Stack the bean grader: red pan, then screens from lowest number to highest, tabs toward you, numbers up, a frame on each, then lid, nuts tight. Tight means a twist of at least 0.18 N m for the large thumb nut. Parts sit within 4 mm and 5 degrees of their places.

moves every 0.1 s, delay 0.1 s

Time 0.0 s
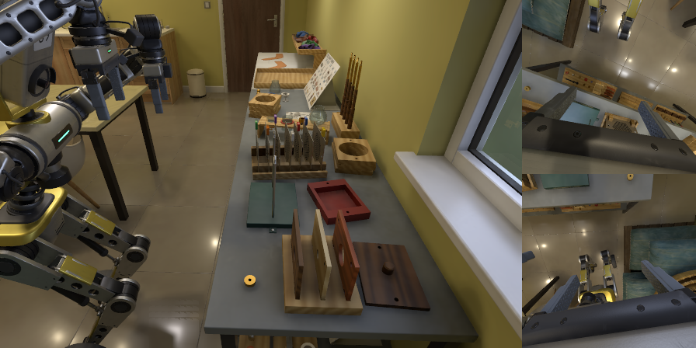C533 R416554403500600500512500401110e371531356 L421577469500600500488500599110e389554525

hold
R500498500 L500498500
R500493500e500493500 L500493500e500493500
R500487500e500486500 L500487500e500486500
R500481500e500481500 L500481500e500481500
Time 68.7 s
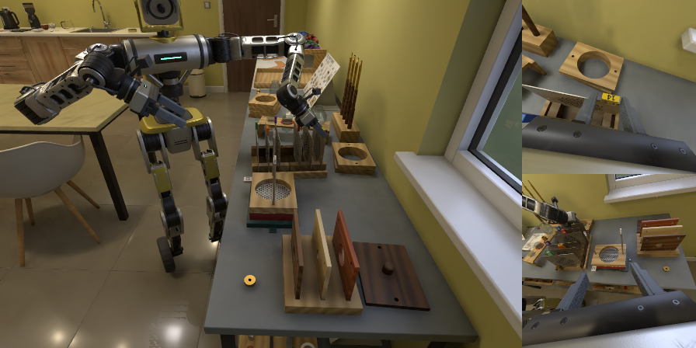C533 R447571431578560517521500402075e343568447 L560618505570571503504499400026e534550569

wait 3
L499496500
L498492500
L498488500
L498485500
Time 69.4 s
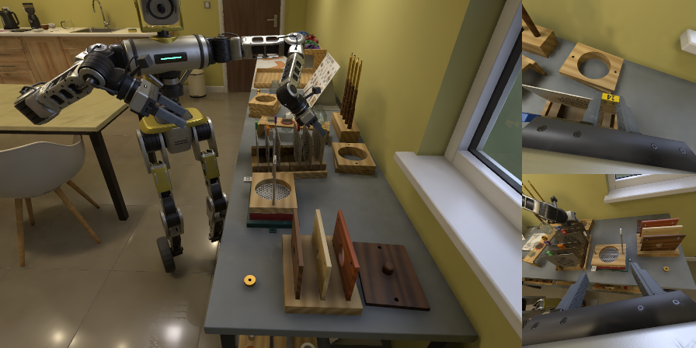C533 R447571431578560517521500402075e343568447 L560617506570571503504499400026e534550570

L498480500
L499476500
L501472500
L502471500
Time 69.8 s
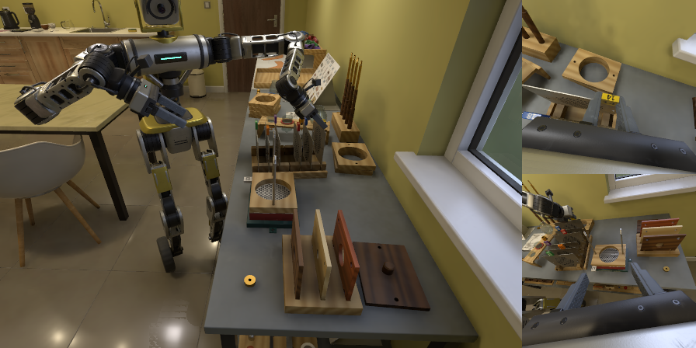C533 R447571431578560517521500402075e343568447 L559609506570571503504499400026e534548572

L502481501
L501493500
hold
hold
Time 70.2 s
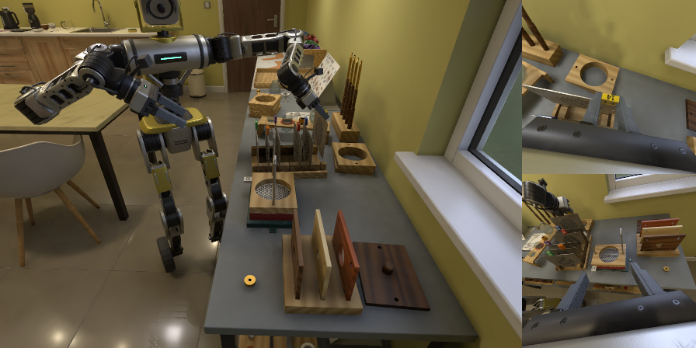C533 R447571431578560517521500402075e343568447 L560601506570572503504499400026e533547574

L500489500506506500500
L500478499512512500500e499491503
L500473499513514501500e498489503
L499474500513514501500
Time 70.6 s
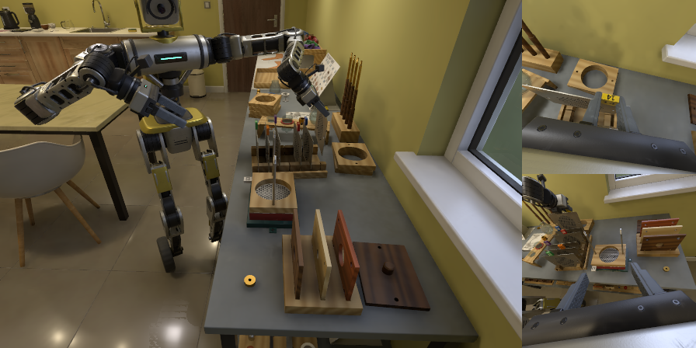C533 R447572431578560517521500402075e343568447 L560596505570571502495508400026e533545574

L499474499513514500500
L498473498513514500500
L495474497513514500500
L493475496513514500500
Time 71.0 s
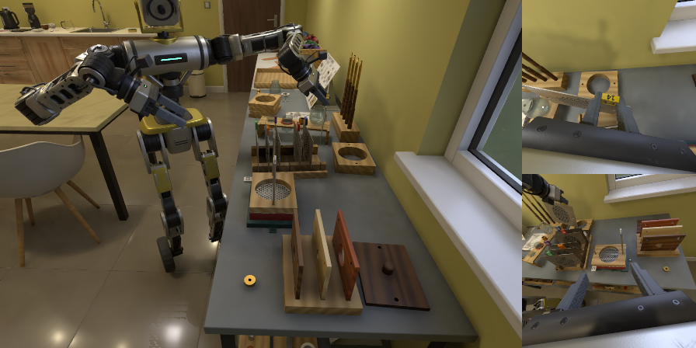C533 R447571431578560517521500402075e343569446 L560585505570571501475527407026e533542575

L490477495514514500500
L488479493514513500500
L485481491513513500500
L483484490513514500500
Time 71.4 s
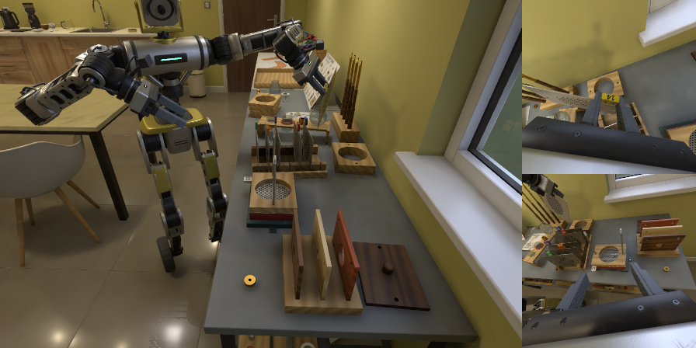C533 R447571431578560517521500402075e343569446 L555575503570571501457544422026e532537573

L480488489513514500500e497486486
L479491488513514500500e496485484
L479494487513514500500e495485483
L479497487514514500500e495488482
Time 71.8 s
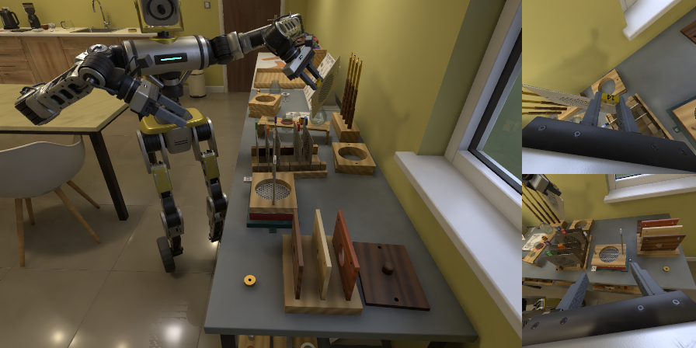C533 R447571431578560517521500402075e343568446 L547569498571571500442558442026e531531567

L478498487514513500500
L478499487513513500500
L478499487513514500500
L477500487513514500500e491485481
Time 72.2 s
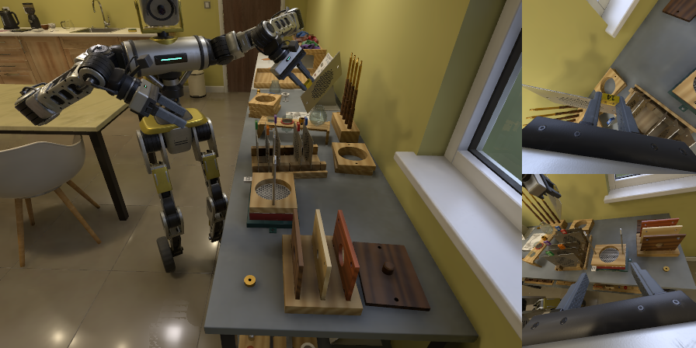C533 R447571431578560517521500402075e343569446 L538568493571571500433567468026e528527558

L477500487513514500500e488481481
L478499487513514500500e488484481
L478499487514513500500
L478499486513513500500
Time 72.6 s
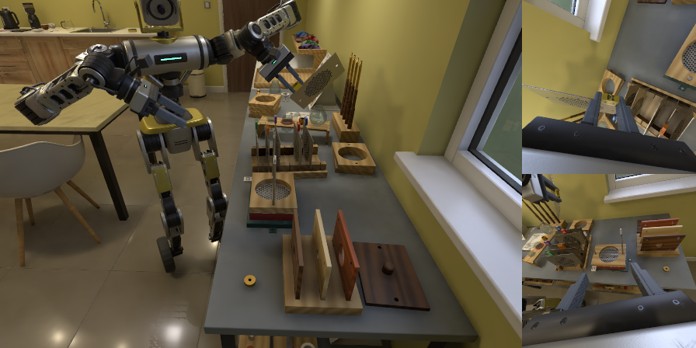C533 R447571431578560517521500402075e343568446 L528568487571571499429571497026e524520550

L477500486513514500500e484485481
L478500487513514500500e482483482
L478498487513514499500
L478500487513514499500
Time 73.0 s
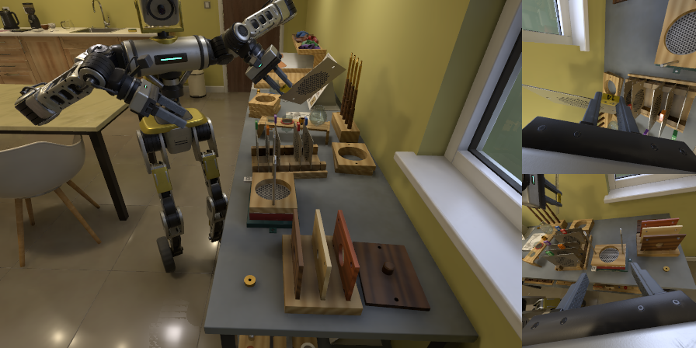C533 R447571431578560517521500402075e343568446 L518568481570571499432568525026e517515542

L478501487513513499500
L478500487514513500500
L477500487514514500500e479489483
L477501488513514499500e477487484
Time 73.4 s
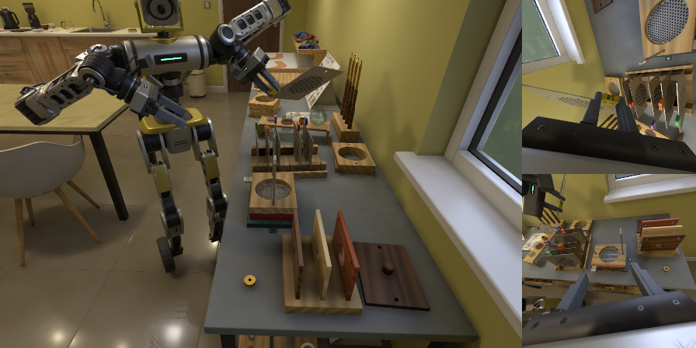C533 R447571431578560517521500402075e343568446 L508568476571571499440561552026e511513533

L478502488512514499500e481494483
L478505487513513499500e484500482
L479509487513513499500
L480511488513514499500
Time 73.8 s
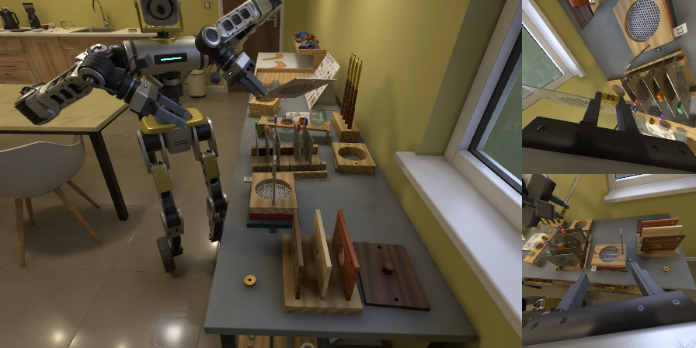C533 R447571431578560517521500402075e343568446 L498570470571571498454549574026e502510526

L482514490513514500500
L484517492513513500500
L488520493513513499500
L491522493513514499500
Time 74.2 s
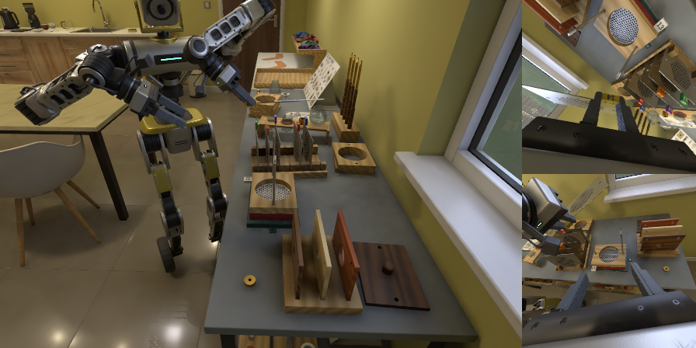C533 R447571431578560517521500402075e343568446 L490576466571571497471532590026e497513518

L493523495513514499500
L495524497513513499500
L498525499513513499500
L500525499512513499500
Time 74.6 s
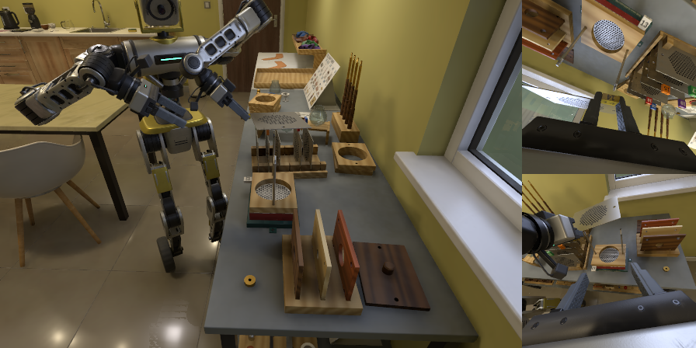C533 R447571431578560517521500402075e343568446 L487586464571570497491513599026e494519512

L500524500508509499500
L500520500
L500512500501501500500
hold
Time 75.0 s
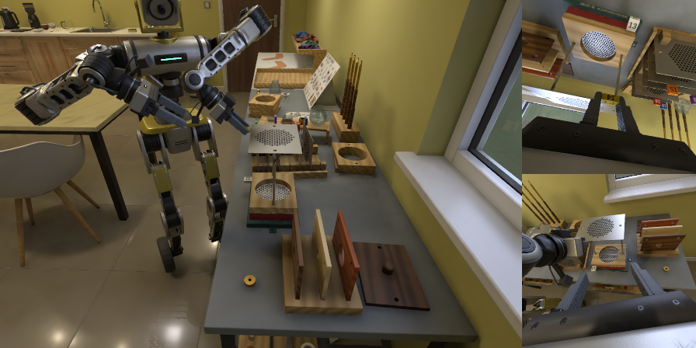C533 R447571431578560517521500402075e343568446 L487596464571570496505500600026e494524509

hold
hold
L500501500
L500503500499499499500
L500504500
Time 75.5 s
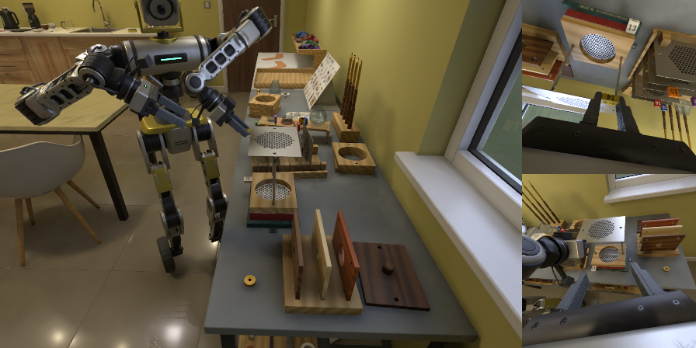C533 R447571431578560517521500402075e343568446 L487598464571570496505500600026e494525509

L500504500
L500504500
L500505500
L500504500
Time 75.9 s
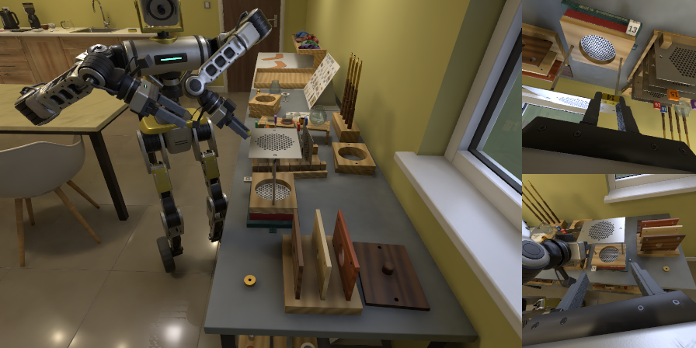C533 R447571431578560517521500402075e343568446 L487600464571570497504501600026e494526508

L500503500
hold
hold
hold
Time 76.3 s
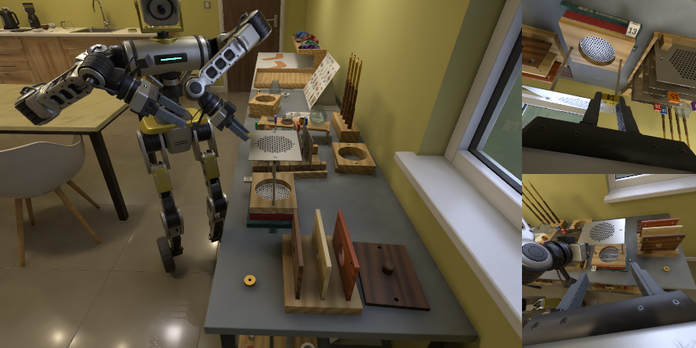C533 R447571431578560517521500402075e343568446 L487601464571570497504501600026e494527508

L500515500
L500530500
L500540500
L500544499
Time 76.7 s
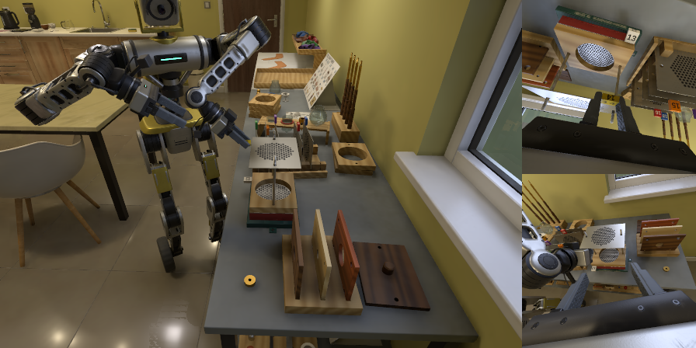C533 R447571431578560517521500402075e343568446 L487610464571570497504500600026e493531506

L500546500
L500546500
L500543500e500537495
L500538501
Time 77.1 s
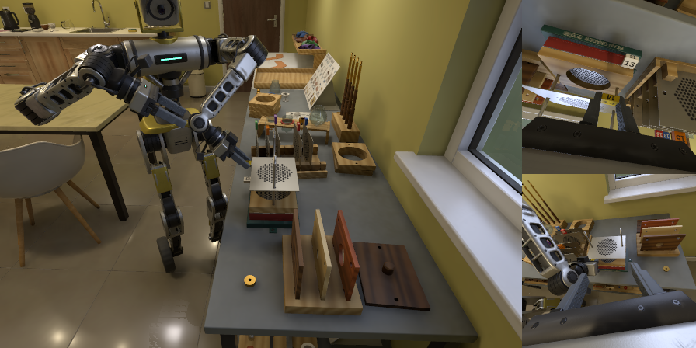C533 R447571431578560517521500402075e343568446 L487630463572570497504500600026e491544501

Re500500500 L500529501e501527500
L500521500e503524502
L500514500
L500510501500500500515
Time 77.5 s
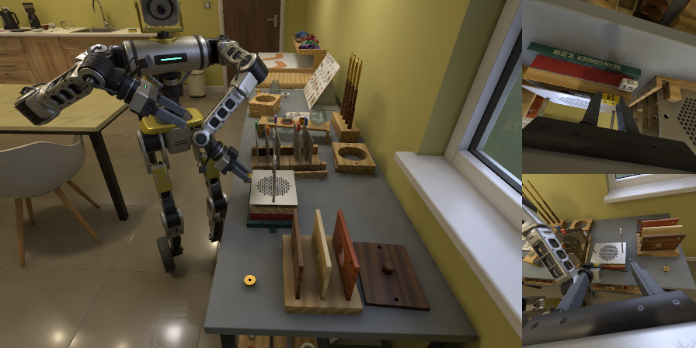C533 R447572431578560517521500402075e343569446 L487642464571570497504500600026e491557501

L499505500500500500509
hold
hold
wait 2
L489487501
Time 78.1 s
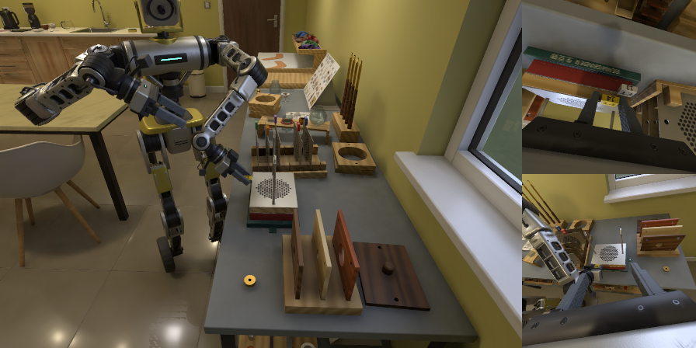C533 R447571431578560517521500402075e343569446 L487644464571570497504500600035e491560501

L479473501499499501503
L482459500496496504500
L493451500493493506500
L500447501492491507500
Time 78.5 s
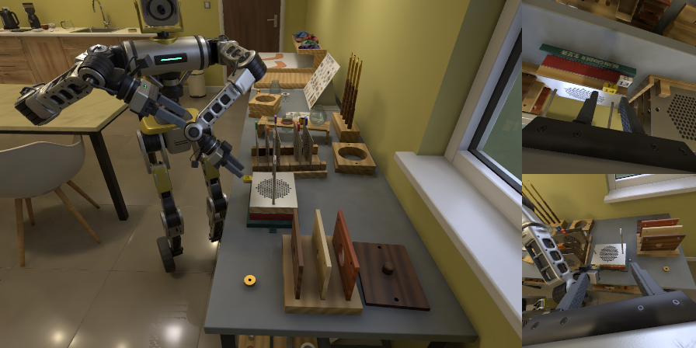C533 R446571430578560517521500402075e343569446 L481633464570572496502503600038e491553501

L502447502492490507500
L508449506493490507500
L517453511493490507500
L529462517493490507500
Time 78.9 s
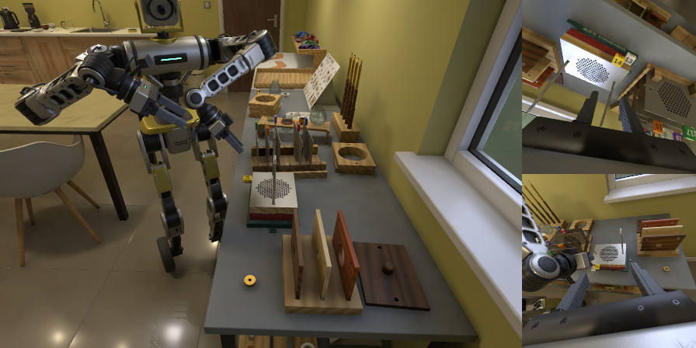C533 R447571430578560517521500402075e343569446 L482610465562579497487514598038e500539508

L537473522493489507500
L542486526494489507500
L545494528494489506500
L547499529494489506500
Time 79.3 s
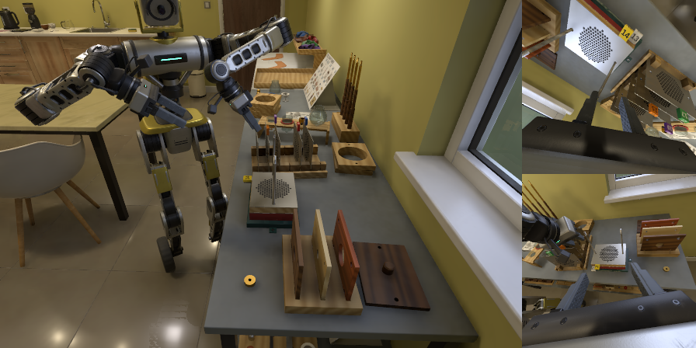C533 R447571431578560517521500402075e343569446 L497598474553585497470522593038e516532525

L546500528494489507500
L546501527495489507500e521507552
L546502527495489506500
L546502528495489506500
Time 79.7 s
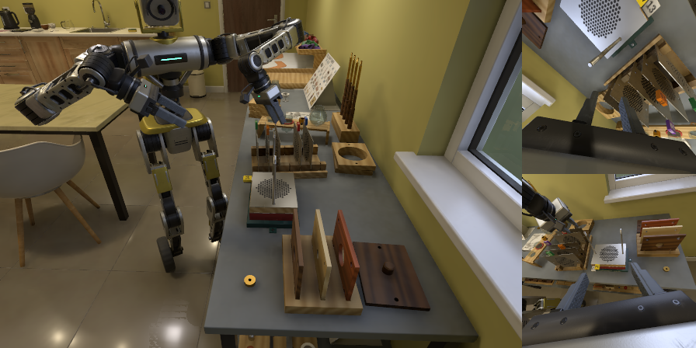C533 R447571431578560517521500402075e343568446 L517598486544590497453526584038e529535548

L546501529496488507500
L546500528496488507500
L545500528496488506500
L545501528496488506500
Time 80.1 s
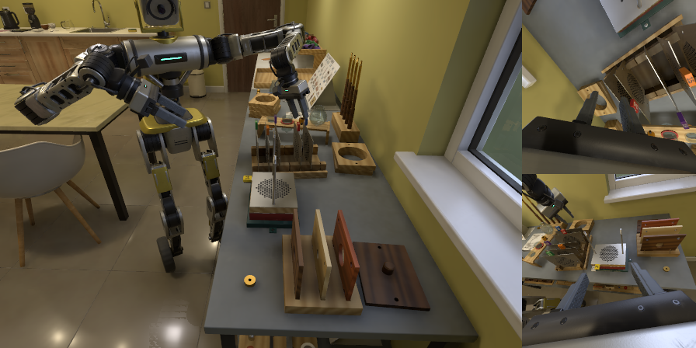C533 R447571431578560517521500402075e343568447 L537598498535594498436526573038e533541569

L546501528497488507500
L546501528497488507500
L545502528497488506500
L544506528498488506500
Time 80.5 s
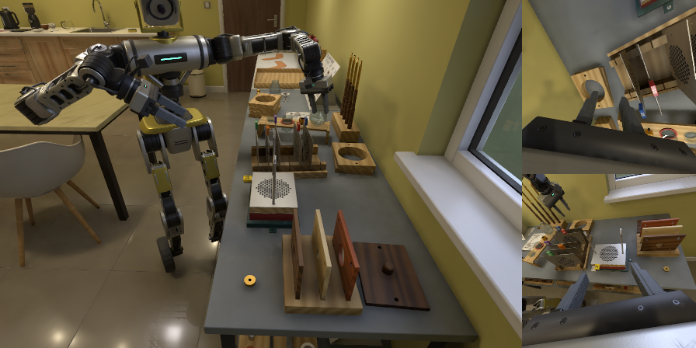C533 R447571431578560517521500402075e343568447 L558599510525597498422521558038e532546582

L543511527498488506500
L538523523498488506500
L531535519498488506500e501502494
L520545512499488506500e503501487
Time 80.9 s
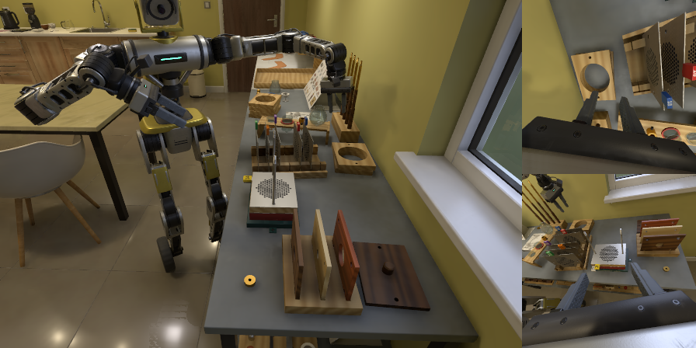C533 R447571431578560517521500402075e343568447 L576604521516599499411515542038e532549585

L510550506499487506500e504507484
L503554503499487507500e504511481
L500554501499488506500
L499547499500491504500
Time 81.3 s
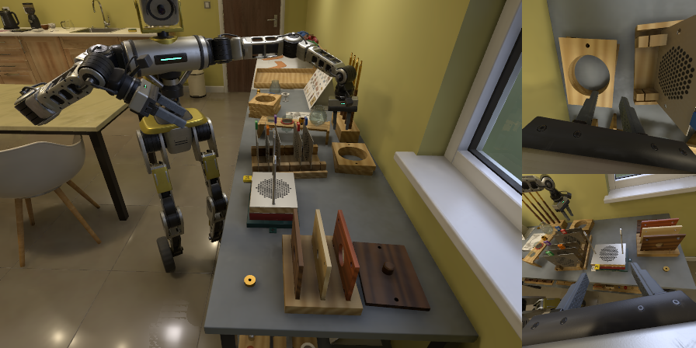C533 R447571431578560517521500402075e343568446 L582626525505600500403505524038e533551578

L499537499500493503500
L500521499
hold
hold
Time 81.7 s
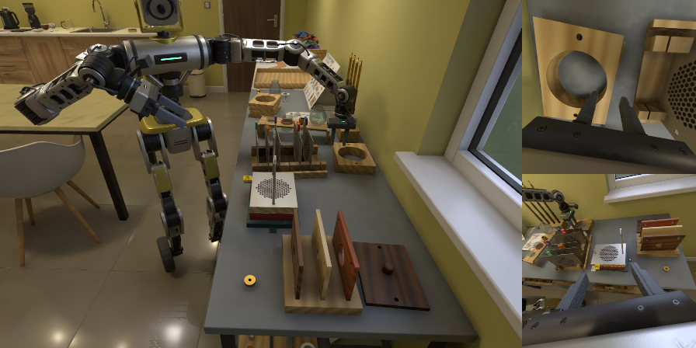C533 R447571431578560517521500402075e343568446 L582642525500600500401500514038e534557570

hold
L499513499500497501500
L499525498500495501500
L499526498
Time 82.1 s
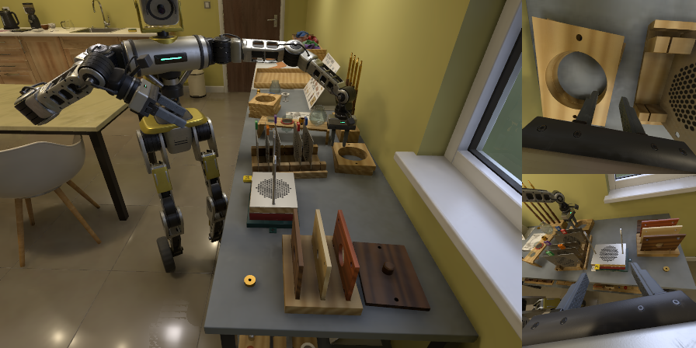C533 R447571431578560517521500402075e343568447 L581644525500600500401500512038e534558569

L500519499
L500514499
L500510499
L500505500
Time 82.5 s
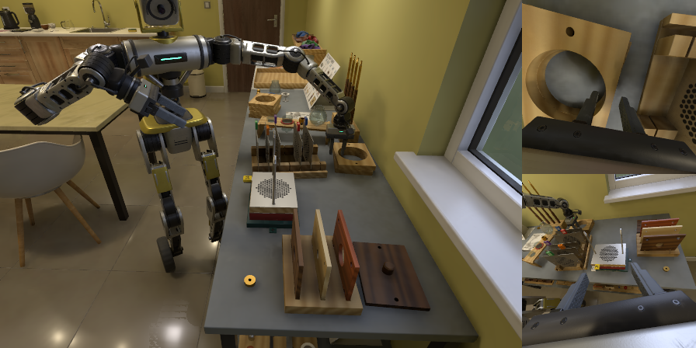C533 R447571431578560517521500402075e343568447 L581653524500600500400500509038e533563565

hold
hold
L500500500500499500462
hold
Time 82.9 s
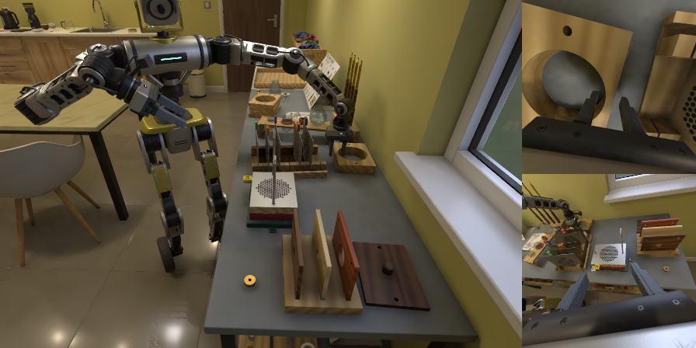C533 R447571431578560517521500402075e343568447 L581654524500600500400500509038e533563564

hold
hold
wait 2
L500491500
L500482500
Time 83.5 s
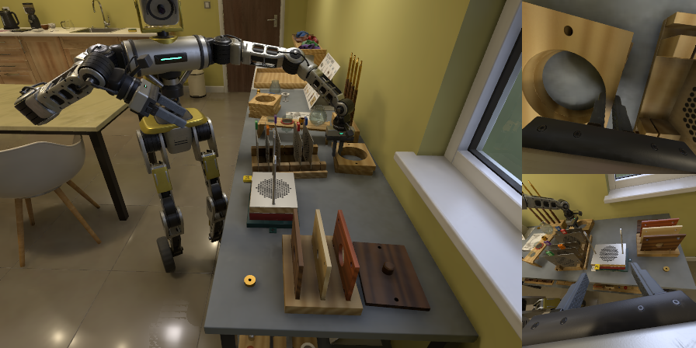C533 R447571431578560517521500402075e343568447 L581654524500600500400500509012e533563564

L501476500
L501476500
L501484500
hold
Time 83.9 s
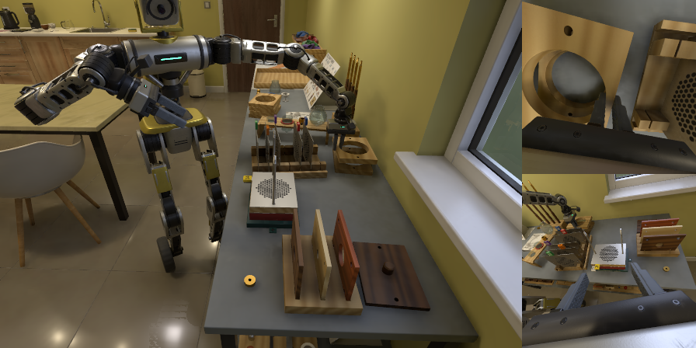C533 R447571431578560517521500402075e343568447 L581645524499600500400499509012e534559568

hold
hold
L494482495
L487465489e501482514
